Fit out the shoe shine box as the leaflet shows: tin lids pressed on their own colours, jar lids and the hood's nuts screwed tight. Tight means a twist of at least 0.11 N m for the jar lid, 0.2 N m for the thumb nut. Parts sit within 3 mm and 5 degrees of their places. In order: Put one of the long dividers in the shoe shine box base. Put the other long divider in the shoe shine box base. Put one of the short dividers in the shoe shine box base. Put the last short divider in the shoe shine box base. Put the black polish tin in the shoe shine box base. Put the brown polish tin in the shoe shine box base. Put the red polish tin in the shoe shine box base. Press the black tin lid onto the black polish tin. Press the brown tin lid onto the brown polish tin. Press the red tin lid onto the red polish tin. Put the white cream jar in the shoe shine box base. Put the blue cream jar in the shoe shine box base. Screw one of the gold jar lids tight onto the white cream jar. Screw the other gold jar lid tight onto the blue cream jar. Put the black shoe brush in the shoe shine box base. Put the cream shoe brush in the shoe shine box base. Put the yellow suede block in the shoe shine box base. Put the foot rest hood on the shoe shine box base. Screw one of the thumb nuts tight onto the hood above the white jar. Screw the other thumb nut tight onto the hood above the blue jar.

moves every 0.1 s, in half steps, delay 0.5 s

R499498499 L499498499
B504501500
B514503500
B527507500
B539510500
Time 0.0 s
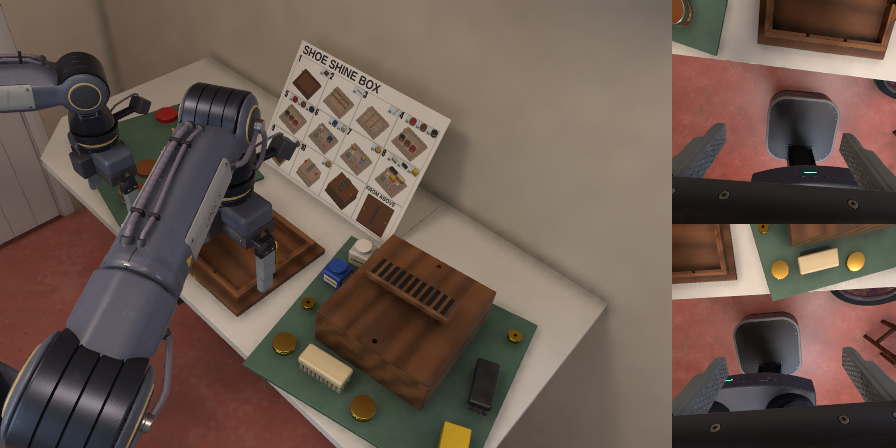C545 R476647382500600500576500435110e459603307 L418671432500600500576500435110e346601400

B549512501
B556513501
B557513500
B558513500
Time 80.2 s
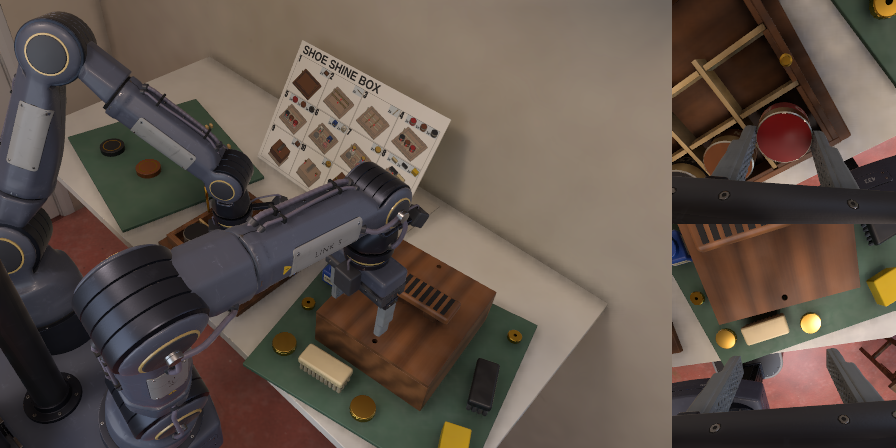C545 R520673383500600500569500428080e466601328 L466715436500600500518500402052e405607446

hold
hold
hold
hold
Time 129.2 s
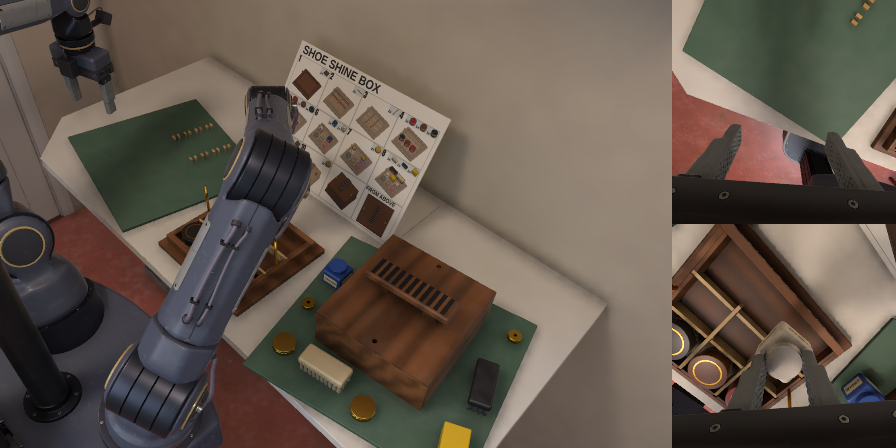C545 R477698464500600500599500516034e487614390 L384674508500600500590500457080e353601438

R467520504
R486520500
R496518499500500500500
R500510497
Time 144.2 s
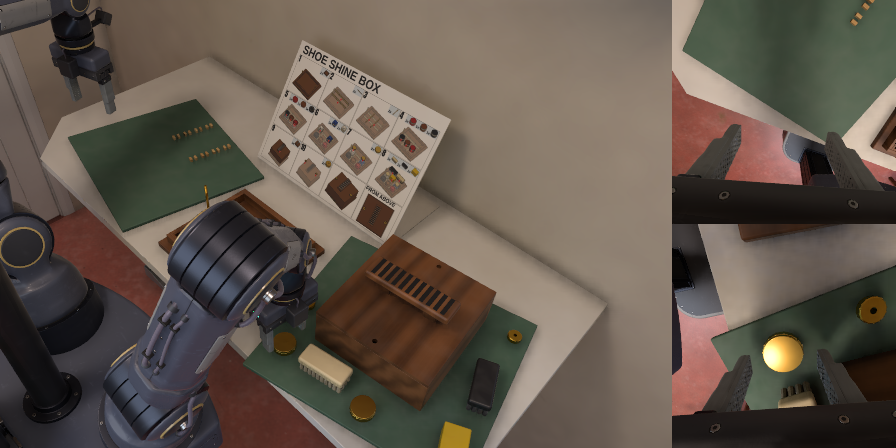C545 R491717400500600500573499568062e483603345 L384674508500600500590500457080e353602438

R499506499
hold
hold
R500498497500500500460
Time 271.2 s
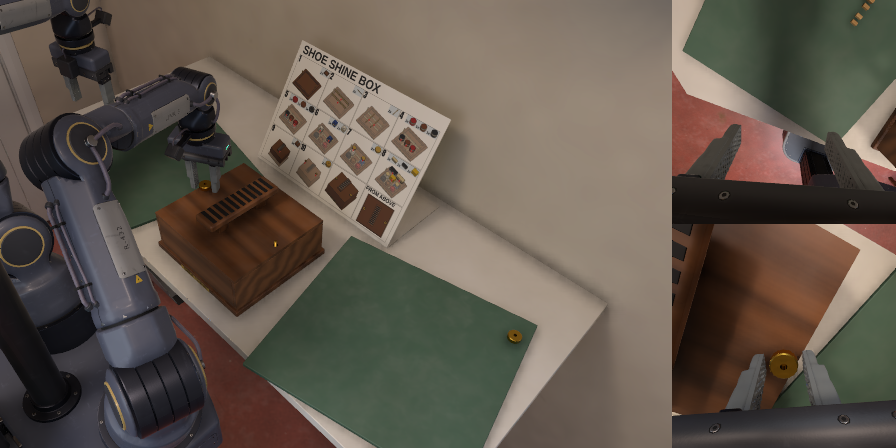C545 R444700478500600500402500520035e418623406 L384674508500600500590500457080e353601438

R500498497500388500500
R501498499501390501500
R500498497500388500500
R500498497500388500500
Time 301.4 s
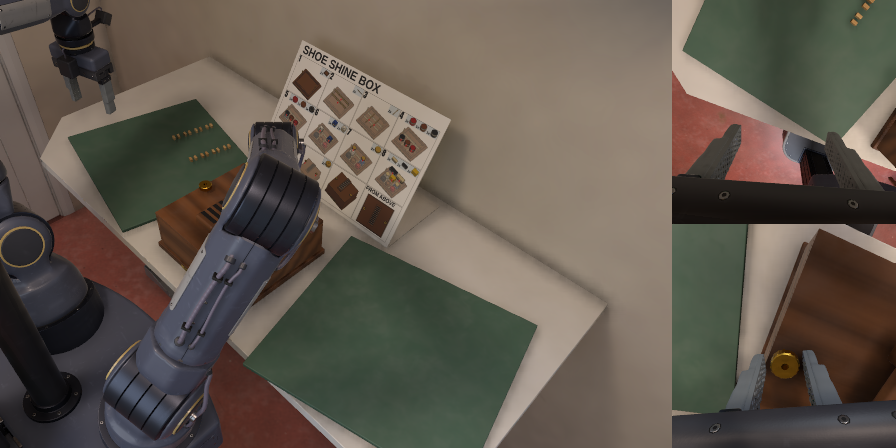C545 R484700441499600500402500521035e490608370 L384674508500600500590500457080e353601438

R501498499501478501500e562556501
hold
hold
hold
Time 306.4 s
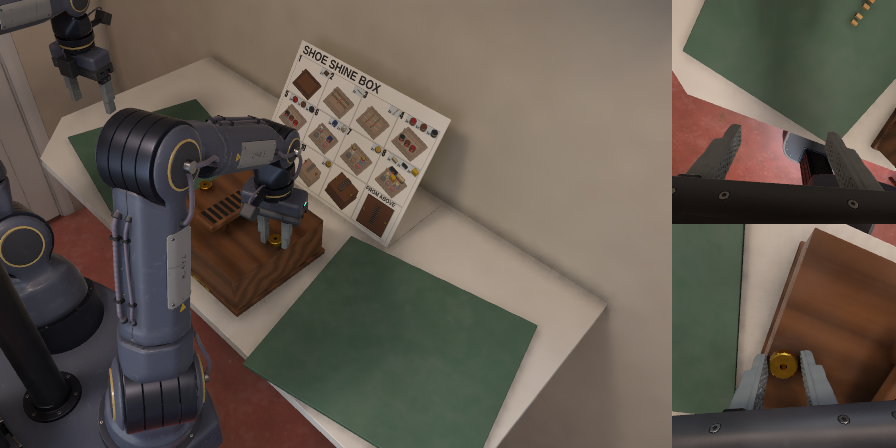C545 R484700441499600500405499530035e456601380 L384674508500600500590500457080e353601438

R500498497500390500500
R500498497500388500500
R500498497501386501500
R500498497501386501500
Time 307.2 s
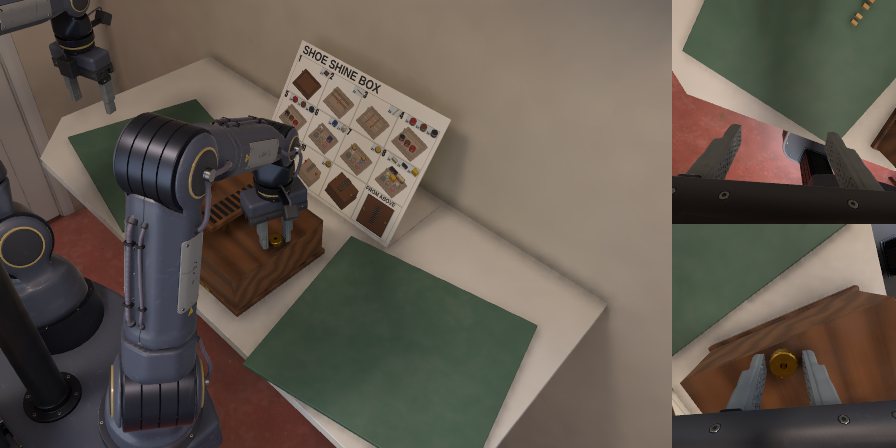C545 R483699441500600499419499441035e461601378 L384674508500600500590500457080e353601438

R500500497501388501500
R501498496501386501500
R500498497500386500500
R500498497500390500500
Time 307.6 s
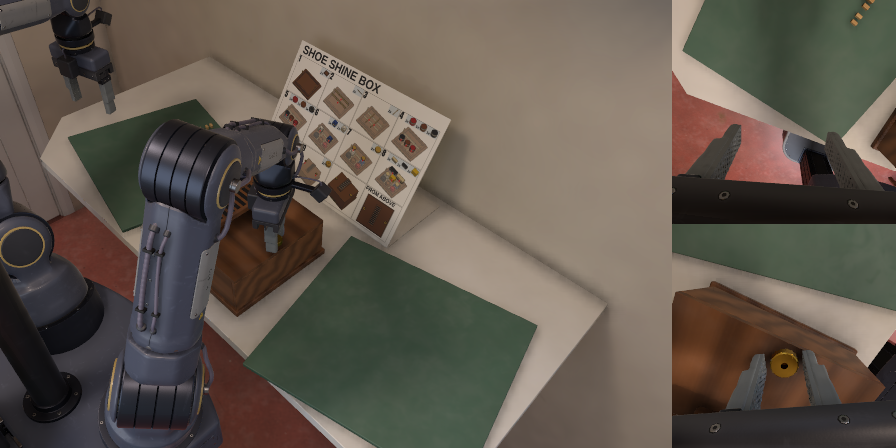C545 R483699441500600499490499401035e468601375 L384674508500600500590500457080e353601438

R500500497500388500500
R500500497500388500500
R500498497500386500500
R501498499500388500500
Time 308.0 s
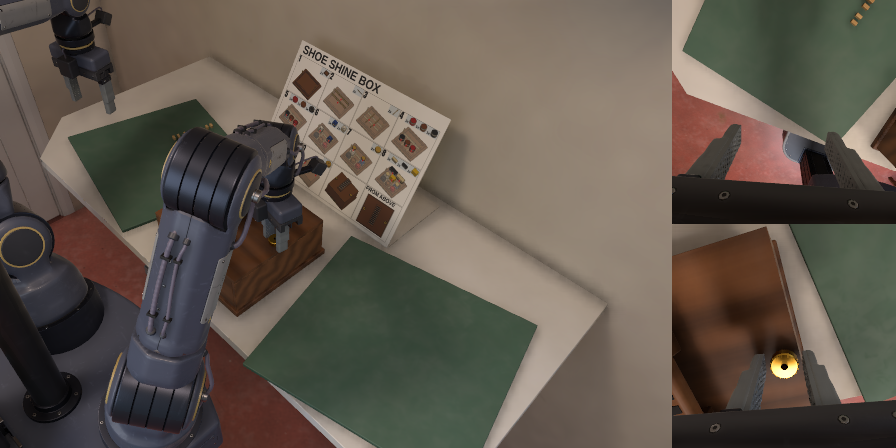C545 R483699441500600500568500427035e474602373 L384674508500600500590500457080e353601438

R499500499501388501500
R499500499500388500500
R500500497501388499500
R500498497500388500500
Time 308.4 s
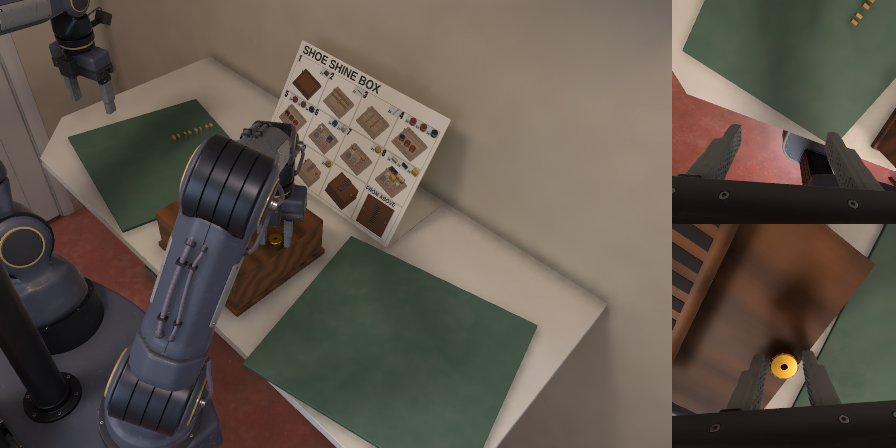C545 R484700441500600500600500503035e479603372 L384674508500600500590500457080e353601438

R500498497500388500500
R499498499501390501500
R499498499500390500500
R500498497500390500500
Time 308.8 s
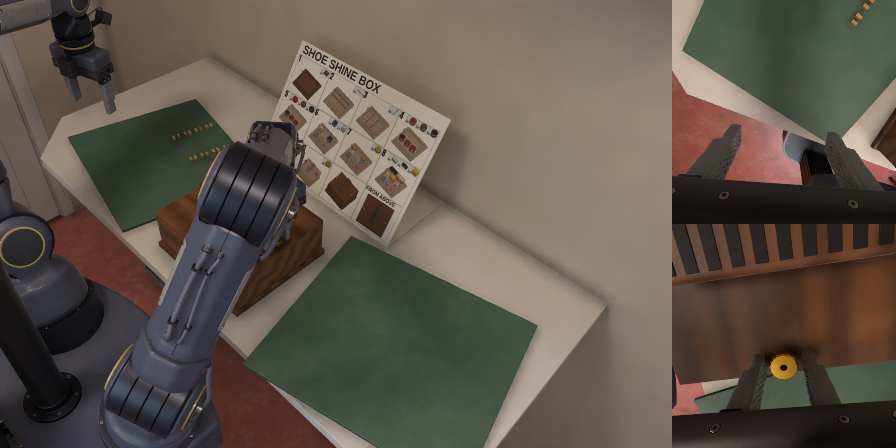C545 R484700441500600500563500578035e484605371 L384674508500600500590500457080e353601438

R500500497501390501500
R500500497501386501500
R500500497500388500500
R500498497501398499500
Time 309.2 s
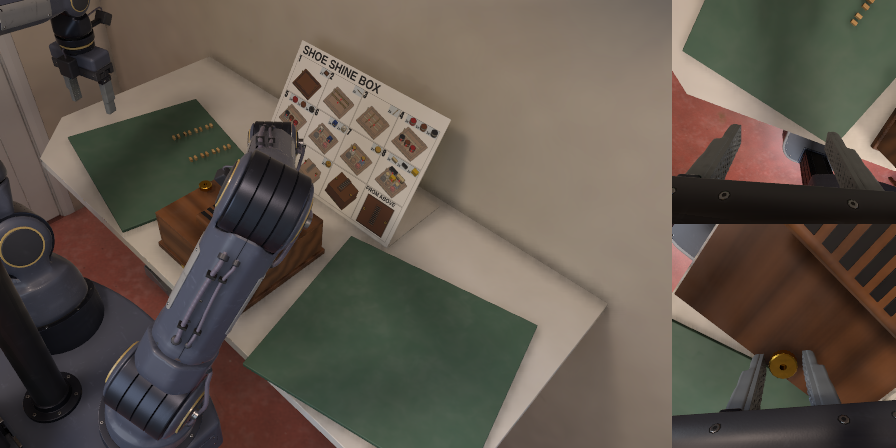C545 R484699441499600500483500599035e488607370 L384674508500600500590500457080e353601438

R499498499501424499500
R499500499500448500500
R500500497500458500500
R499500499500460500500e545532501
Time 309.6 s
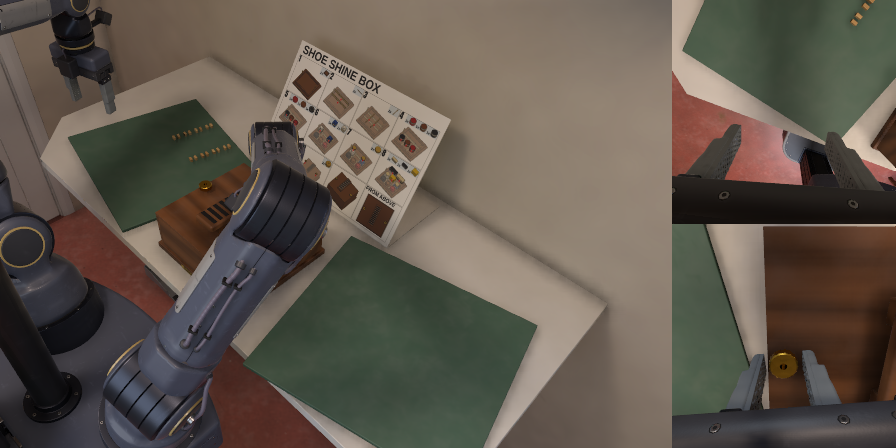C545 R484699441499600500415499553035e493610370 L384674508500600500590500457080e353601438

R497500497499460501465e586568503
R503500497501474501500e572564502
hold
hold
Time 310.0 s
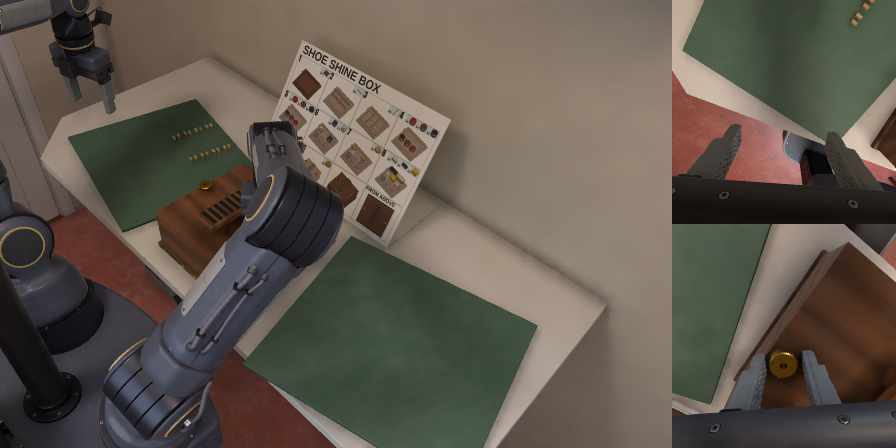C545 R484699441500600500400500501035e497612370 L384674508500600500590500457080e353601438

hold
R499498499500500500500
hold
hold
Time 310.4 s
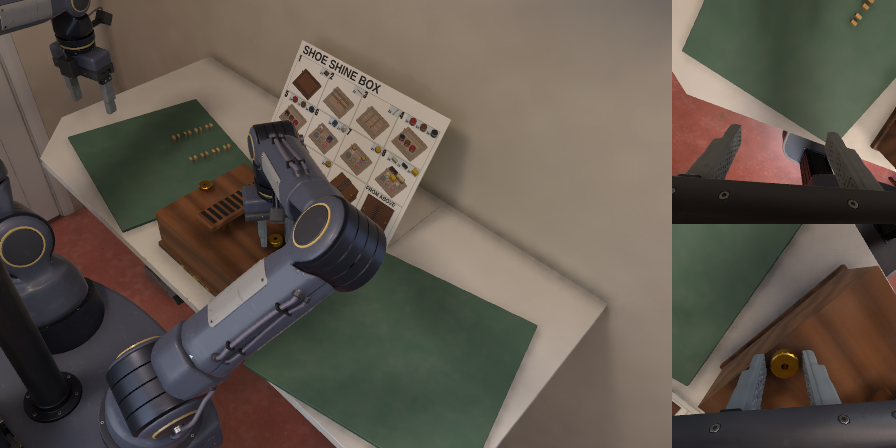C545 R484700441499600500403499478035e509622370 L384674508500600500590500457080e353601438

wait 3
R497498500
hold
hold
R499498499500546500500
R499498499500594500500
R499498499500612500500
R499498499500614500500
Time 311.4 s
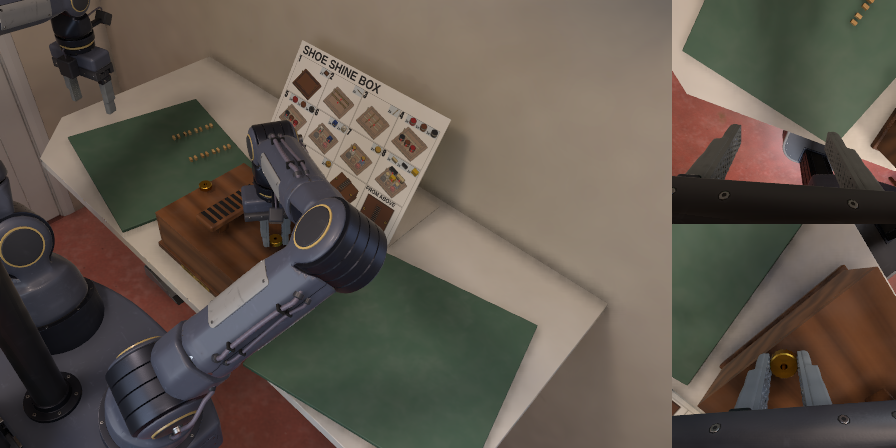C545 R484700441500600500402500478025e510622370 L384674508500600500590500457080e353601438

R497496500500610500500
R497496500500612500500
R499498499500612500500
R499498499500614500500e480486500
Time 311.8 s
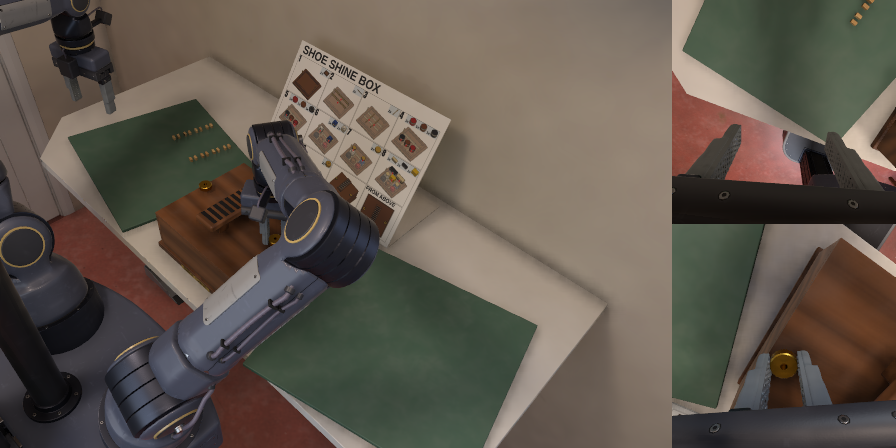C545 R484700441500600500403500523025e507620369 L384674508500600500590500457080e353601438

R499496499500612500500
R497496500500610500500
R497498500500610500500
R497498500500612500500
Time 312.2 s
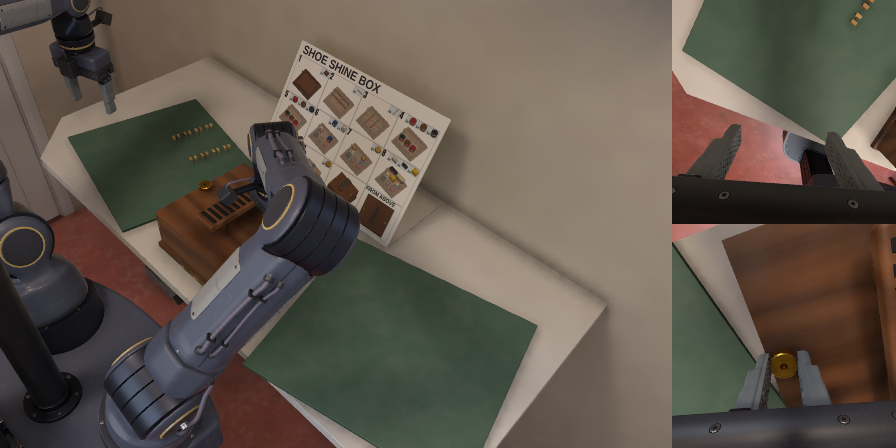C545 R484700441500600500453500588025e501615369 L384674508500600500590500457080e353601438

R497498500500612500500
R497498500500614500500
R497498500500612500500
R497498500500612500500
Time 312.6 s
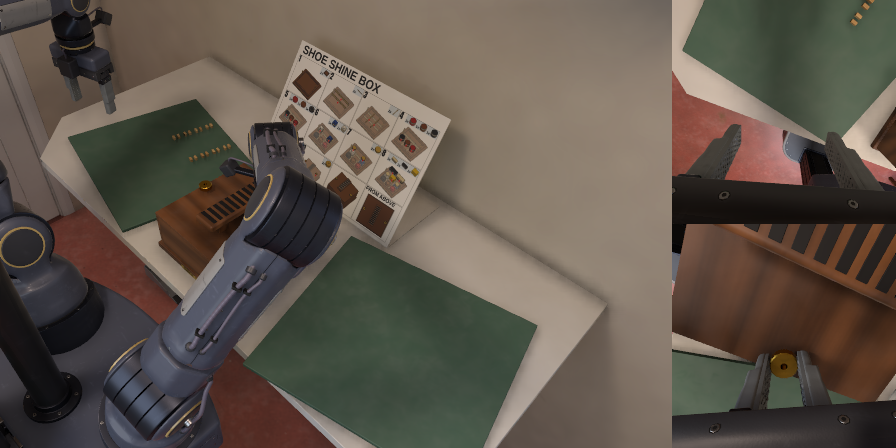C545 R484700441500600500535500594025e496611369 L384674508500600500590500457080e353601438

R497498500500614500500
R500498500500612500500
R500498500500610500500
R500498500501612499500
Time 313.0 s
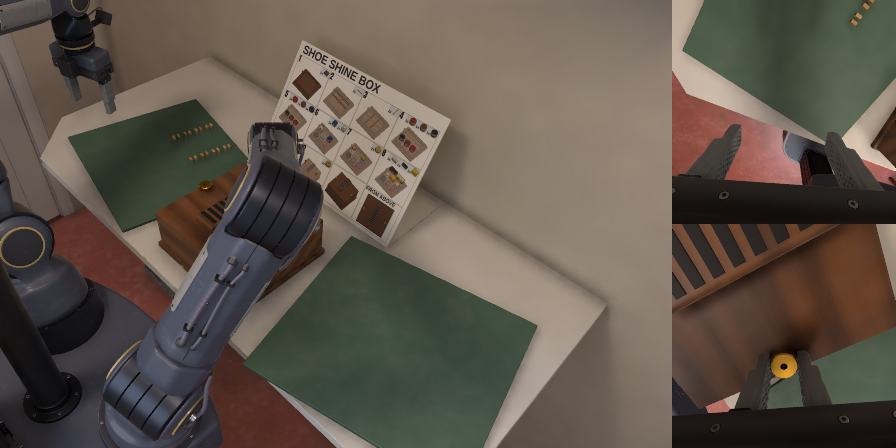C545 R484700441500600500594500535025e491608370 L384674508500600500590500457080e353601438

R500498500501612499500
R500496500500612500500
R501496499500610500500e487494501
R500496497501612499500
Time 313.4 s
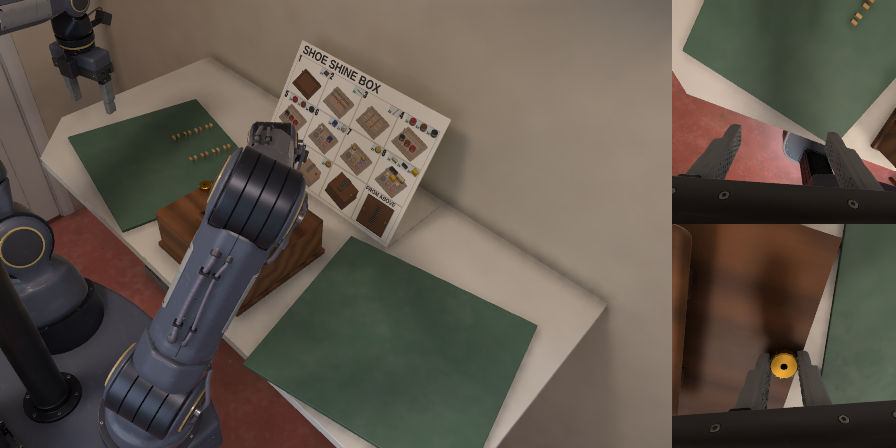C545 R484700441500600499588500452025e486606371 L384674508500600500590500457080e353601438

R500496497501614499500
R500498497500612500500
R499498499500612500500
R499498499500610500500
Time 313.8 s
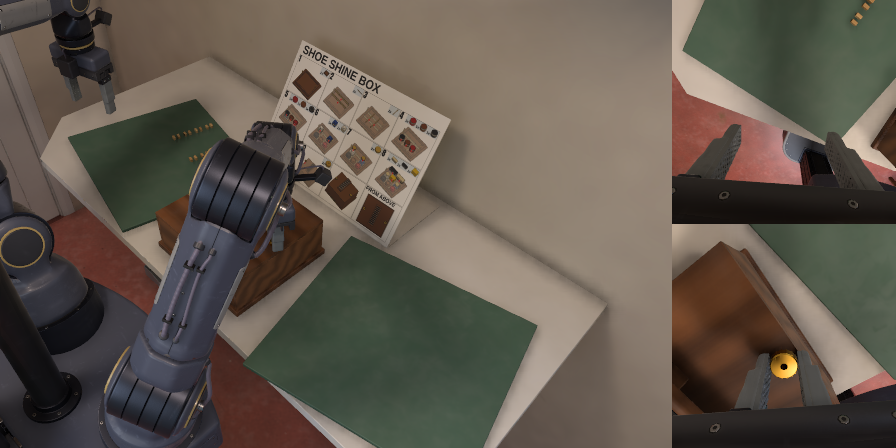C545 R483700441500600499522499403025e481604372 L384674508500600500590500457080e353601438

R499498499500614500500
R499498499500608500500
R499498499500584500500
R499498499500560500500e473496510
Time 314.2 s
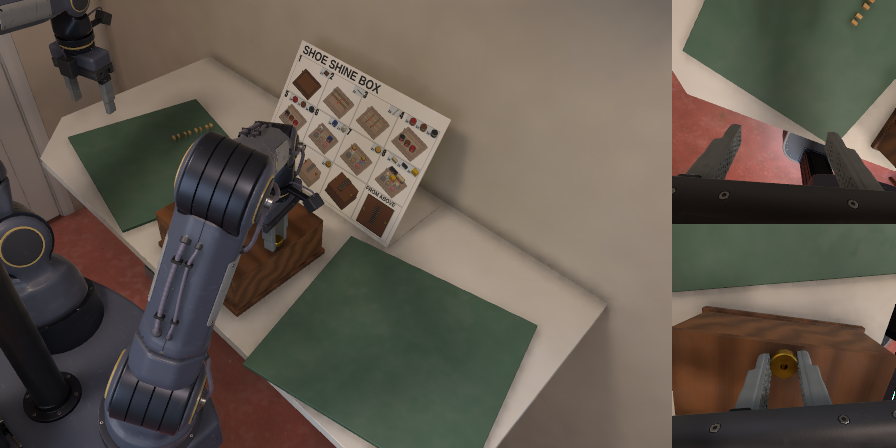C545 R484700441500600500442500419025e477603373 L384674508500600500590500457080e353601438

R499498499500550500500e450494518
R499498496500548500500e422496529
R500498497500538500514e420500530
R499498499500522500510
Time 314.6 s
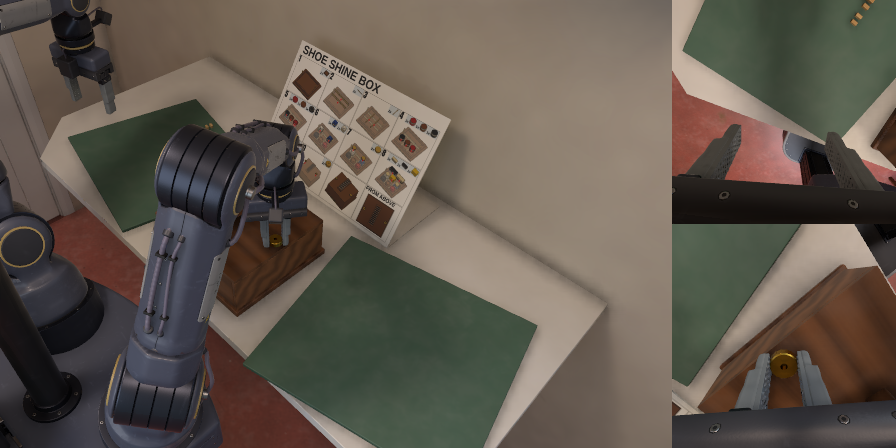C545 R484700441500600500401500486025e472602374 L384674508500600500590500457080e353601438

hold
hold
hold
hold
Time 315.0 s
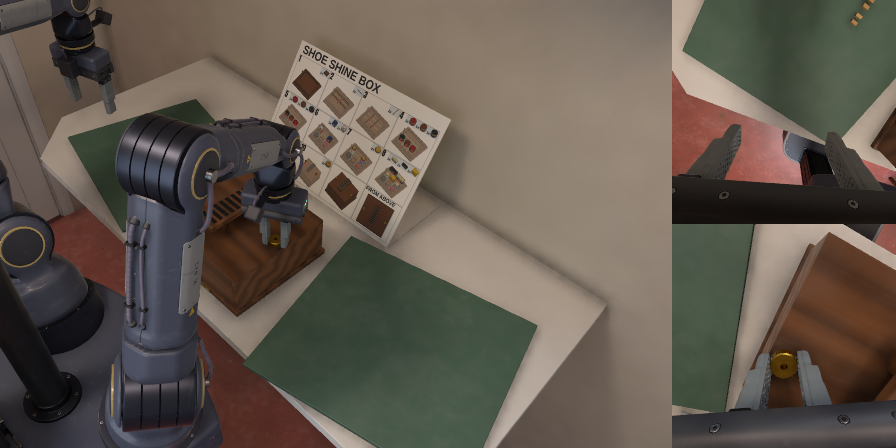C545 R484700441499600500403499524025e461601378 L384674508500600500590500457080e353601438

R501498496500482500500e493500504
R501498496500438500500
R499498496500402500500
R500498497500390500500
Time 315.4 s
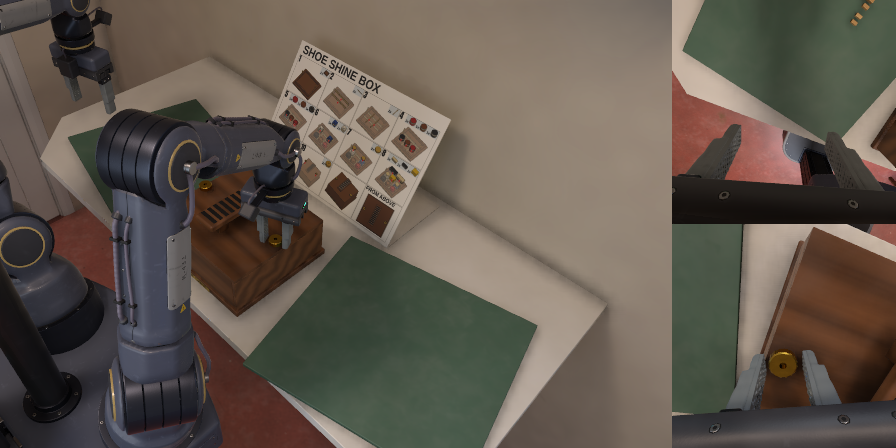C545 R483700441499600500405499530035e456601380 L384674508500600500590500457080e353601438

R500498497500386500500
R500498497500388500500
R500498497500388500500
R500498497501386501500
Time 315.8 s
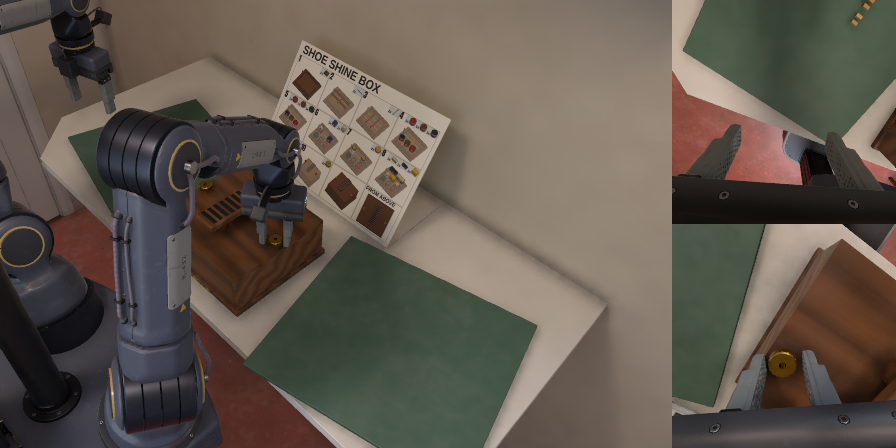C545 R483699441499600500400499500035e456601380 L384674508500600500590500457080e353601438

R500498497501388501500
R500498497501390499500
R499500499501388499500
R499500499500388500500
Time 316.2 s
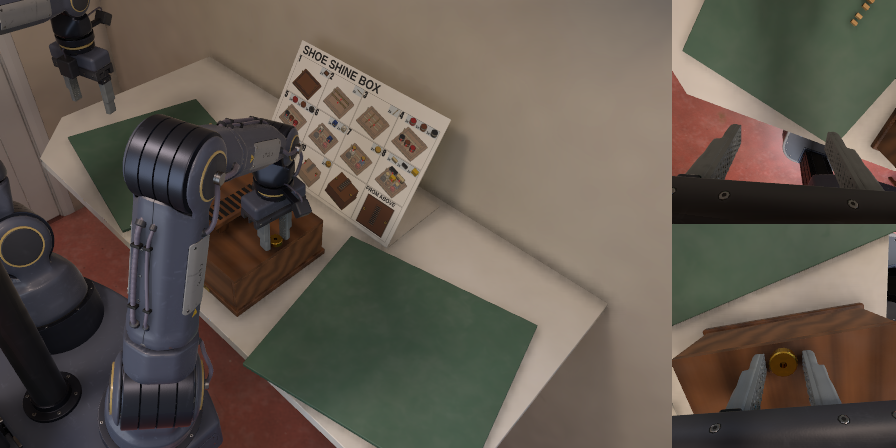C545 R483699441500600499434499425035e464601377 L384674508500600500590500457080e353601438

R500498497500390500500
R500498497500390500500
R500500497500388500500
R500500497500388500500
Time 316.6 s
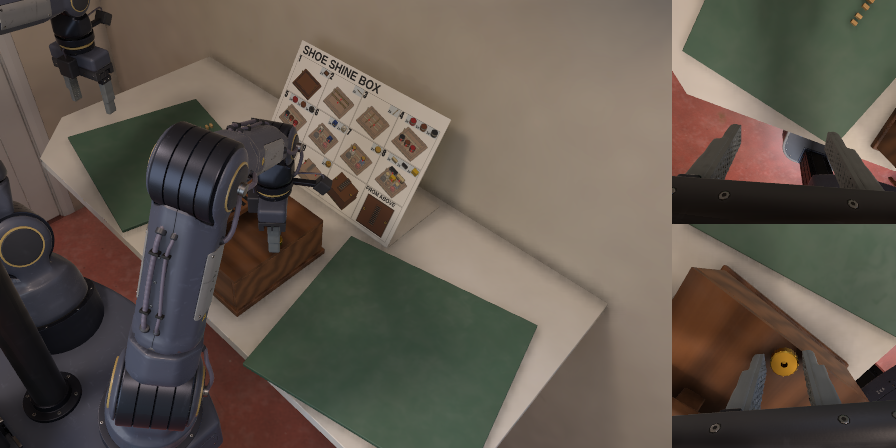C545 R483699441500600500514500401035e470601374 L384674508500600500590500457080e353601438

R499498496500390500500
R499498496500386500500
R500500497500386500500e516506499
R501500499500390500500
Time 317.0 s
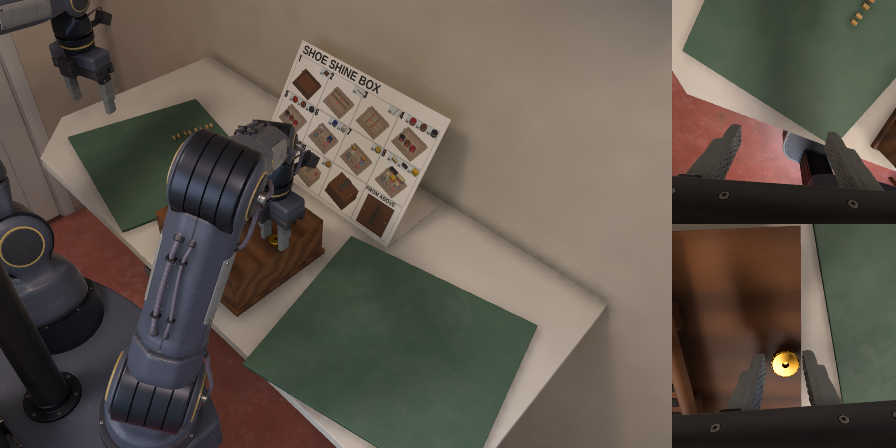C545 R483699441500600500584500445035e475602373 L384674508500600500590500457080e353601438

R501498499500386500500
R500498497500386500500
R500498497500386500500
R500500500500390500500
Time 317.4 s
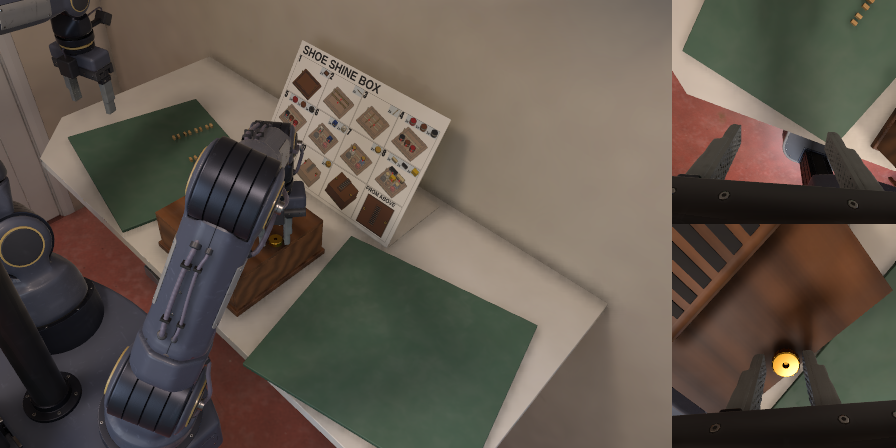C545 R483699441500600500597500526035e480604372 L384674508500600500590500457080e353601438

R500500500501388501500
R500498497501386501500
R499498496501388499500
R497500497501388499500
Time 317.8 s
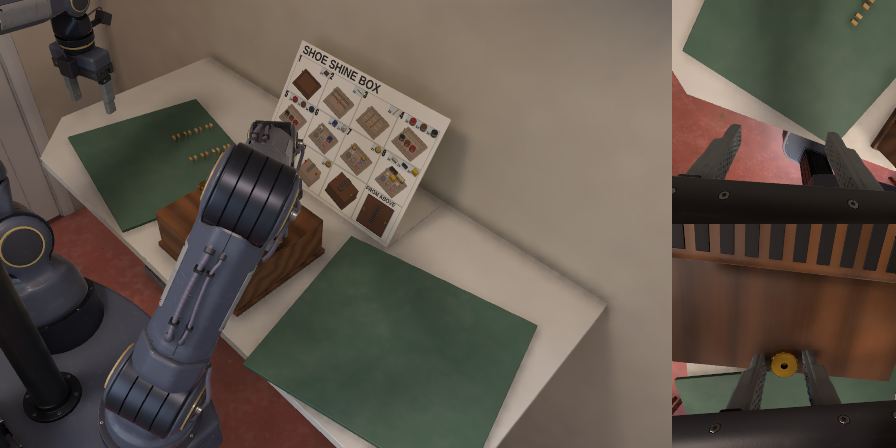C545 R483699441500600500544500590035e484605371 L384674508500600500590500457080e353601438

R499500499500390500500
R500500497500388500500
R500500497500400500500
R500500497500426500500
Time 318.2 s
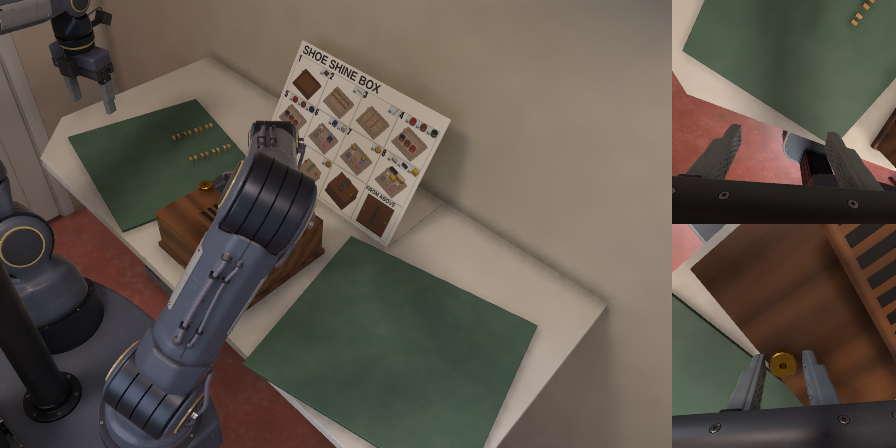C545 R484699441499600500460500592035e489607370 L384674508500600500590500457080e353601438

R499498499501452501500
R499498499500460500500e520514497
R499500496500460500500e548536501
R500502497500462500465e581564503
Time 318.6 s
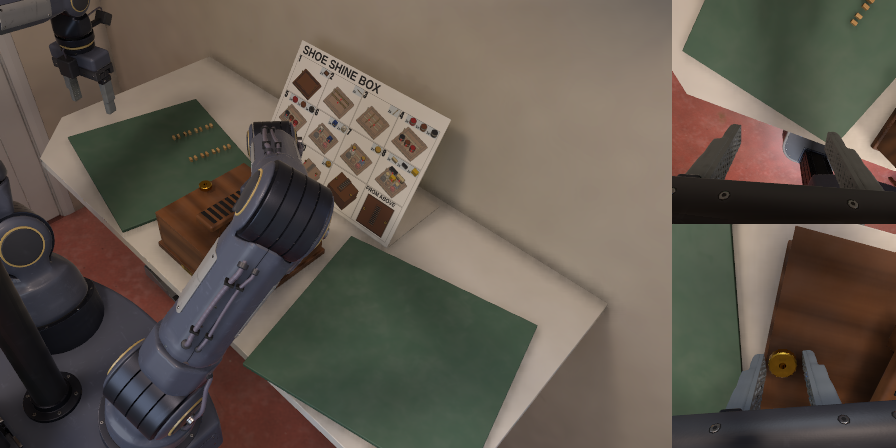C545 R483699441500600500405500532035e494610370 L384674508500600500590500457080e353601438

R503500497500474500500e569560502
R501498499
hold
hold
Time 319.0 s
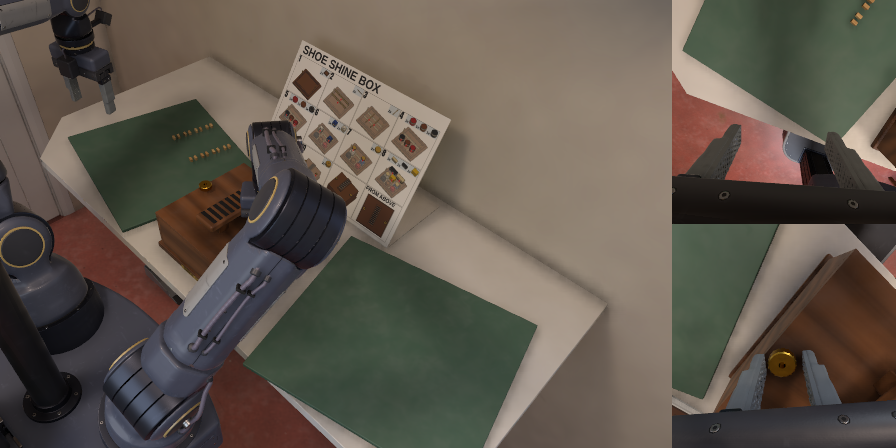C545 R483699441500600500400500493035e497612369 L384674508500600500590500457080e353601438

hold
hold
hold
R497498497500548500500
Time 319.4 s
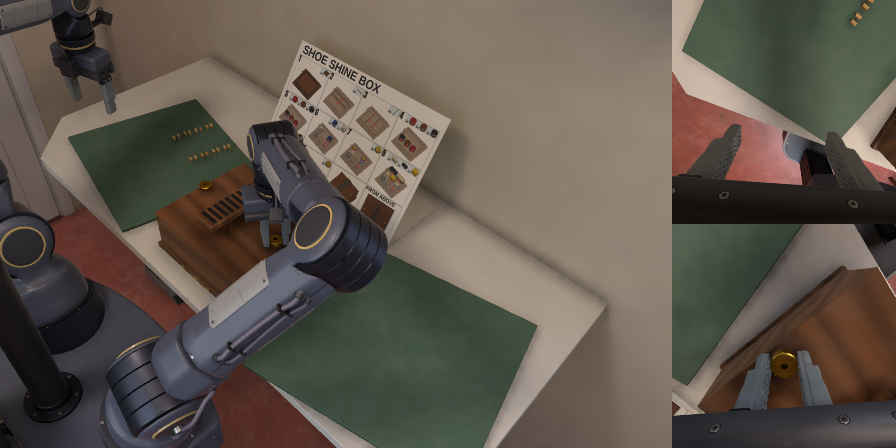C545 R484699441500600500402499478024e510622370 L384674508500600500590500457080e353601438

R499498499500596500500
R499498499500614500500
R499498499500616500500
R499498499500614500500
R499498499500612500500
R497498500500614500500
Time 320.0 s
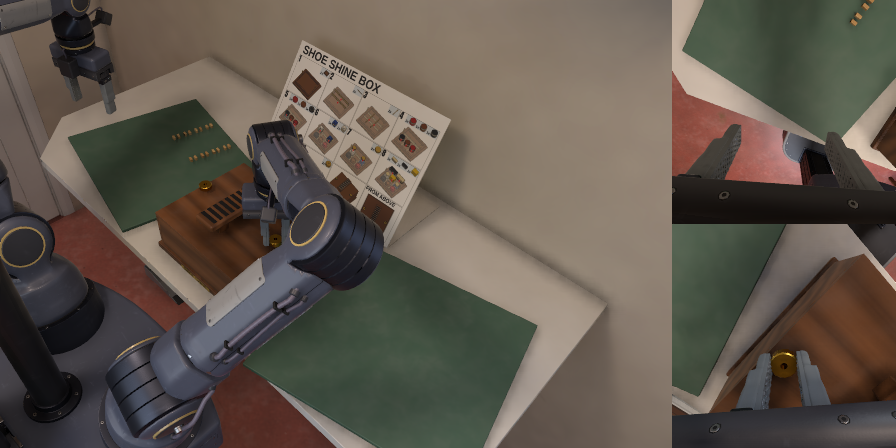C545 R484699441499600500400499502023e509621370 L384674508500600500590500457080e353601438

R497498500500618500500e479486504
R497498500500614500500
R497498500500614500500
R499498499500614500500
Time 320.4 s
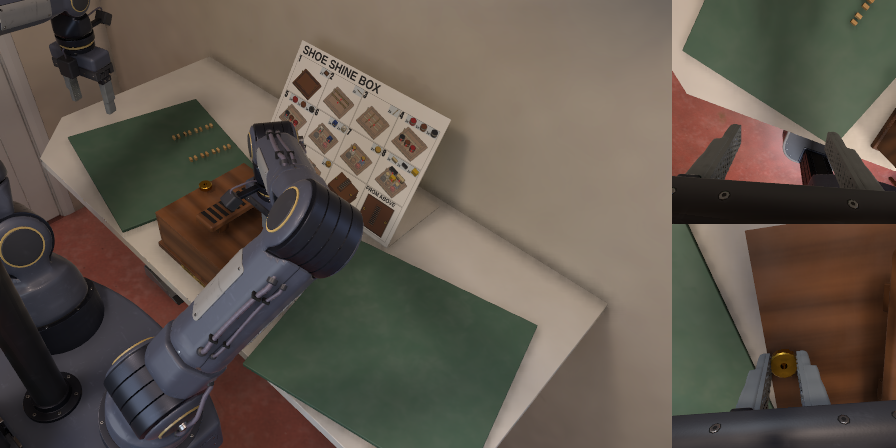C545 R484700441499600500437500577023e502616369 L384674508500600500590500457080e353601438

R497498497500616500500
R497498497500616500500
R499498499500616500500
R499498499500614500500
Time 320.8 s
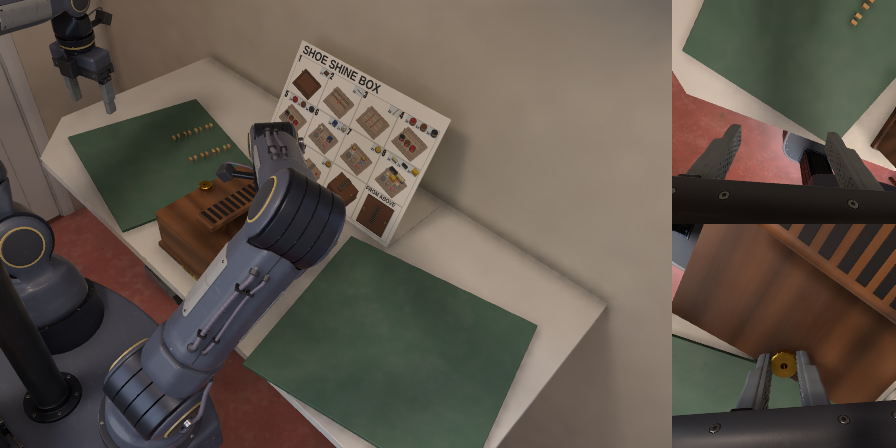C545 R484700441500600501519500598023e497612369 L384674508500600500590500457080e353601438

R499498499500614500500
R499498499500616500500
R499498499500616500500
R499498499500614500500
